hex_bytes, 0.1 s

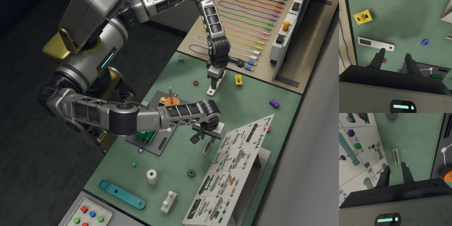R 70 1121 577, 1 100 4, -91 0 42, 31. L 123 1099 833, 0 100 0, -47 0 -88, 56. Base. Camera 1231, -6 85 53, 100 7 0

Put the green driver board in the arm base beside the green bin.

7ED7FA8727F282181AB778037ED8108008008007E7800800800
